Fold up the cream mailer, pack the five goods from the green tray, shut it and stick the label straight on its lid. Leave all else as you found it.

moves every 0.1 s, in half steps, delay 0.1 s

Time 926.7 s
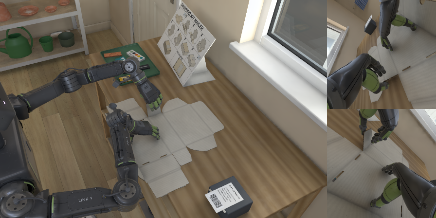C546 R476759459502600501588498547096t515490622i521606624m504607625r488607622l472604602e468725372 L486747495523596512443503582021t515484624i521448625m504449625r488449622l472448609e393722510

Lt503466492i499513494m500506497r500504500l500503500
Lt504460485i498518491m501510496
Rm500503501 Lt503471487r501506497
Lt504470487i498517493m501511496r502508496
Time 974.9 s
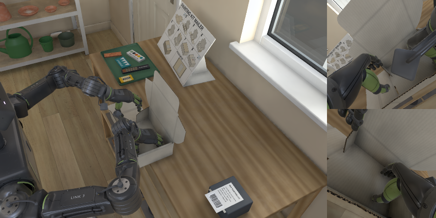C546 R482758447500600501587499549074t515503624i521590626m504593625r488594622l473595607e470700358 L459735481517598506408518466063t515492624i521415625m504413625r488414622l472412609e377721521

L406510529491490524500m500501500e441488526
Rt500499501 L412524527492492522500
L450560521494494515500
Rt500499500 L492592513
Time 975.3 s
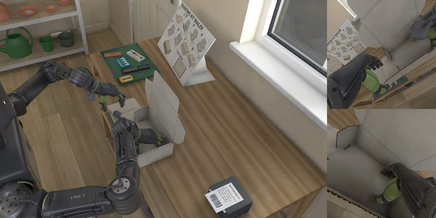C546 R482758447500600501587499549074t515503624i520591626m503593625r488594622l473595607e470700358 L441737486503600501409504459062t515492624i521415625m504414625r488414622l472412609e367720525

L531572517
Rt500501500 L558530521
Rt500501500 L571504510
Rt500500501 L571498493
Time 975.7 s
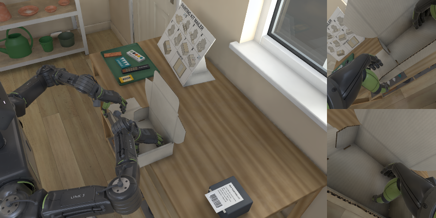C546 R482758447500600501587499549075t515503624i521592626m503593625r488594622l473595607e470700358 L447751490500600500409500458063t515492624i521415625m504414625r488414622l472412609e368727524

Rt500499500 L564494470
L555494450
L542496435t503498501e561492469
L530496427
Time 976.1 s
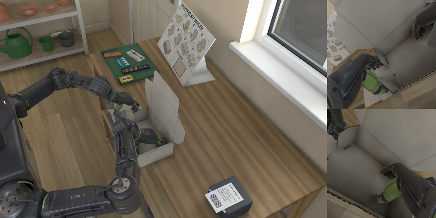C546 R482758447500600501587500549075t515502625i521592626m503593625r488594622l473595607e470700358 L459750485500600500409500458063t512493624i521415625m504414625r488414622l472412609e379727519

L514496422t504499501
L501498422t504501500
L496500451t503502500
L497498484
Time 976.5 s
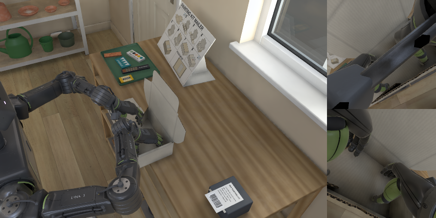C546 R481758447501600501587499549076t513501624i521592626m504591625r488594622l473595607e470700358 L463750470500600500409500458058t514488625i521415625m504414625r488414622l472412609e390726512

L503478522t504506500
L508454548t503507500
L501438554t501505499
L494434546
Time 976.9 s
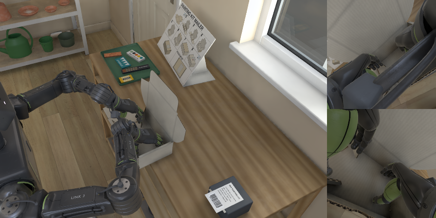C546 R481758447501600501587499550077t512499624i521592626m504591625r488594622l473595607e470700358 L463743474500600500409500458063t517492625i521415625m504414625r488414622l472412609e388722514

L494456527t499501500
Lt498499500
Lt498498500
hold
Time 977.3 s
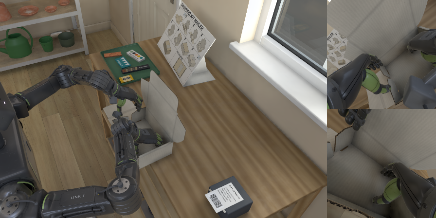C546 R481758447501600501587499550077t512500624i521592626m504591625r488594622l473595607e470700358 L462736479500600500409500458064t516494624i521415625m504414625r488414622l472412609e387719515

hold
L458502525484496491500t499511500i500488500m500488500r500488500l501492498e437516538
L414504552468492481500t499517500i500485501m500482500r500486500l500487495
L395504565460490475500r500487499
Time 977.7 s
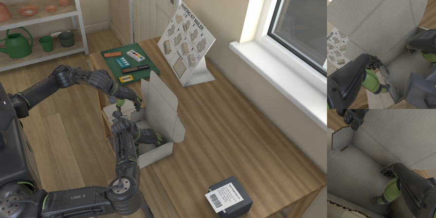C546 R481758447501600501587499550077t512499624i521592626m505590624r488594622l473595607e470700358 L459736480503600496410501457067t515494624i521413626m504412625r488412622l472411609e382720518

L396502562458490476500t500508499i500493499r500491499l500493496
L400502559461490477500i500497499r500495500
L404506553463490479500
L412514551464490480500l499496498
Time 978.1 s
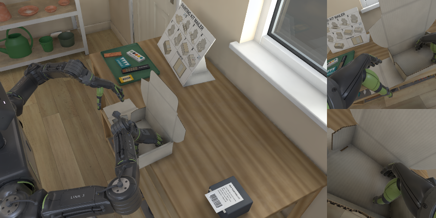C546 R481758447501600501587499550077t512499624i521592626m504591625r488594622l473595607e470700358 L435737494525590465414504449096t515509624i521400626m504397625r487396621l473401605e333725528

L420522550464492480500
L434532549464492480500
L447546549466490480500e408412446
L460554551470490480500e448466465
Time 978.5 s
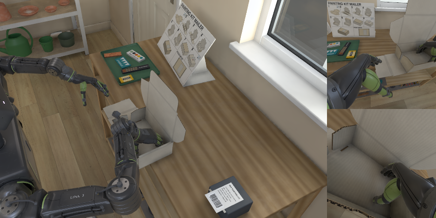C546 R481758447501600501587499550077t512500624i521593626m504591625r488594622l473595607e470700358 L418742504540574445418502443096t515509624i521399626m504397625r487396622l473399604e302704517

L470554548473490484500
L480548536479492488500
L491528518
hold
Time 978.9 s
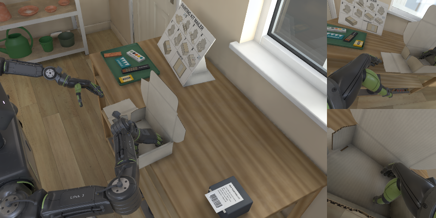C546 R481758447501600501587499550077t512500624i521593626m504591625r488594622l473595607e470700358 L412752512552558437422501437096t515509624i521399626m504397625r487396622l473399604e297706514

hold
hold
hold
hold
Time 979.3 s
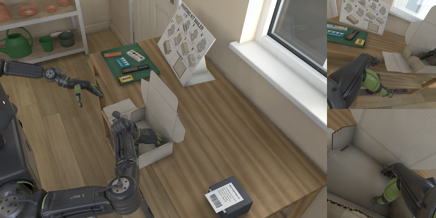C546 R481758447501600501587499550077t512500624i521593626m504591625r488594622l473595607e470700358 L412752512551558437422501437096t515509624i521399626m504397625r487396622l473399604e297706514

hold
L506498498
hold
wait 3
Le500510500
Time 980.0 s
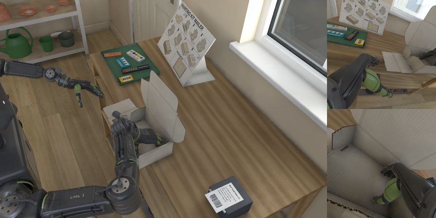C546 R481758447501600501587499550077t512500624i521593626m504591625r488594622l473595607e470700358 L412752512551558437422501437096t515509624i521399626m504397625r487396622l473399604e297706514

Le493518498
hold
Le496518499
Le496524499
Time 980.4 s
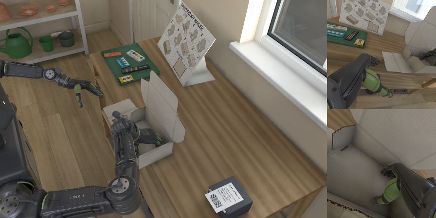C546 R481758447501600501587499550077t512500624i521593626m504591625r488594622l473595607e470700358 L412752512551558437422501437096t515509624i521399626m504397625r487396622l473399604e296710514

Le496522499
Le496518499
Re503512501 Le497520497
Le496522495
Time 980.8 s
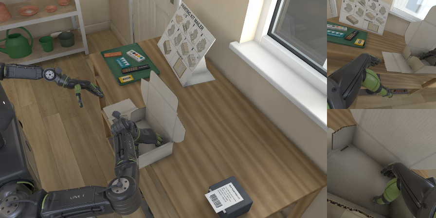C546 R481758447501600501587499550077t512500624i521593626m504591625r488594622l473595607e470700358 L412752512551558437422501437096t515509624i521399626m504397625r487396622l473399604e296713514

Le497520497
Re501506504 Le497524499
hold
Le499522496
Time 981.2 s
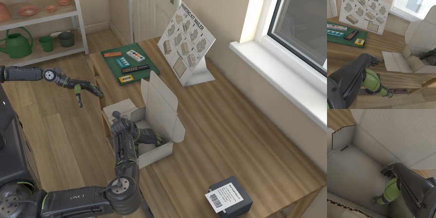C546 R481758447501600501587499550077t512500624i521593626m504591625r488594622l473595607e470700358 L412752512551558437422501437096t515509624i521399626m504397625r487396622l473399604e295718513

L503516495500498500500
L506538485499496498500
L509560476
L514564474500498500500
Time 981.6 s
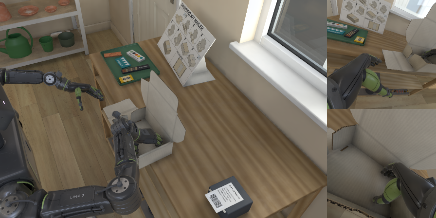C546 R481758447501600501587499550077t512500624i521593626m504591625r488594622l473595607e470700358 L413758510553558437423501436096t515509624i521399626m504397625r487396622l473399604e295720513

L517550475
L520526472
L523506467
L524498465
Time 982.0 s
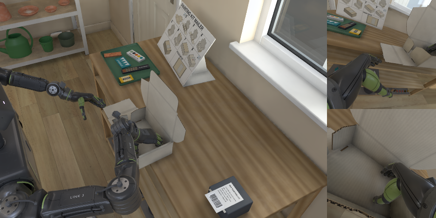C546 R481758447501600501587499550077t512500624i521593626m504591625r488594622l473595607e470700358 L416766503553557438423501436096t515509624i521399626m504397625r487396622l473399604e301717517

L520480472
L516454484
L512440492
L513442487503498501500i500497499
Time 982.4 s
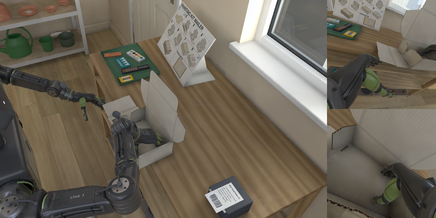C546 R481758447501600501587499550077t512500624i521593626m504591625r488594622l473595607e470700358 L419758499553558438424501435096t515509624i521399626m504397625r487396622l473399604e301717518

L520446483505496503500
L525446481508494504500i500496499
L530448471513494506500
L534454463519490506500i501497499
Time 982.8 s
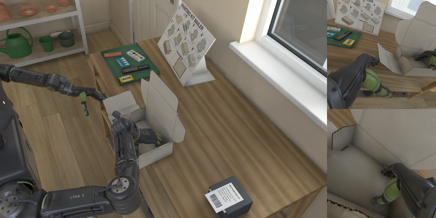C546 R481758447501600501587499550077t512500624i521593626m504591625r488594622l473595607e470700358 L423747495554563444426503433096t515509624i520396625m504397625r487396622l473399604e305716520

L538462458523488507500
L542466454526486508500
L548478461528486508500i501500500
L554494471529486505500
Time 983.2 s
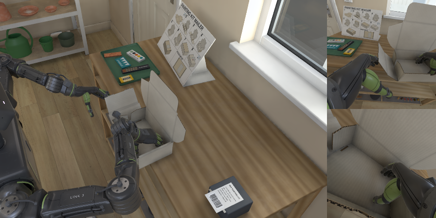C546 R481758447501600501587499550077t512500624i521593626m504591625r488594622l473595607e470700358 L432740487555575463433513427096t515509624i521395624m504397625r487396622l473399604e324711527

L556504477529486505500i501501500e623464514
L556506477527486506500
L551506476527486506500
L545508476530488507500
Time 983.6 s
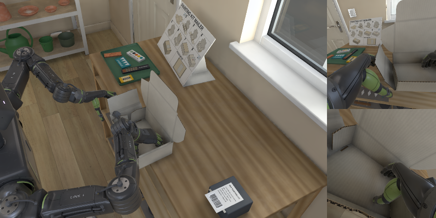C546 R481758447501600501587499550077t512500624i521592626m504591625r488594622l473595607e470700358 L442740484556581482440525424096t515509624i521396625m504397625r487396622l473399604e344705529

L534508476531490511500
L524508477530492513500i501501501
L521508474529492516500e588460462
L520508477529492516500i501502501e584456455
